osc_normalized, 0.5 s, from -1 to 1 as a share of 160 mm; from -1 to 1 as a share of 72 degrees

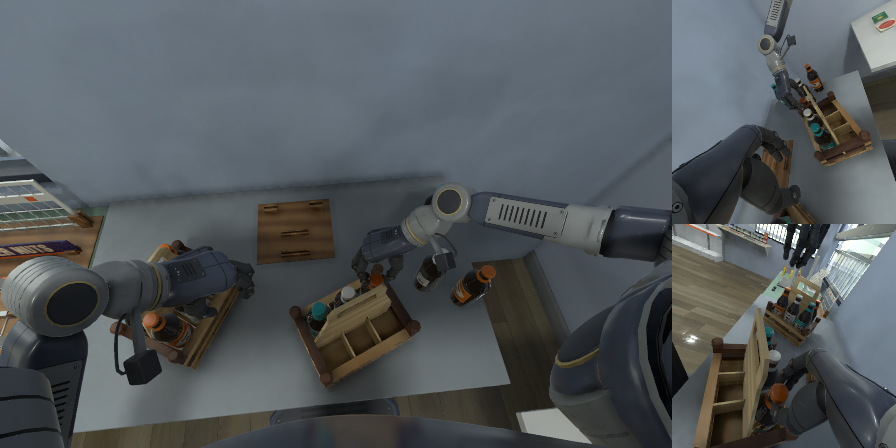R 335 -115 194, -27 7 -96, 17 98 3, 25, tips 15 26 124, 23 66 125, 5 66 125, -10 43 56, -21 41 51. L 273 152 333, -1 0 -100, -53 85 0, 42, tips 15 -18 124, 24 -75 125, 6 -75 125, -10 -41 66, -21 -40 60. Base. Head -6 60. Camera 99 -7 855, 49 -5 -87, -10 -99 0

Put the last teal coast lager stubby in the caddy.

[0.000, 0.000, 0.000, 0.000, 0.000, 0.000, 0.16, 0.000, -0.026, 0.000, 0.005, 0.033, 0.000, 0.006, 0.033, 0.000, 0.001, -0.011, 0.059, 0.000, -0.014, 0.046, 0.000, 0.000, 0.000, 0.000, 0.000, 0.000, 0.12, 0.000, 0.000, 0.000, 0.000, 0.000, 0.000, 0.000, 0.000, 0.000, 0.000, 0.000, 0.000, 0.000, 0.000, 0.000, 0.000, 0.000, 0.000, 0.000, 0.000]
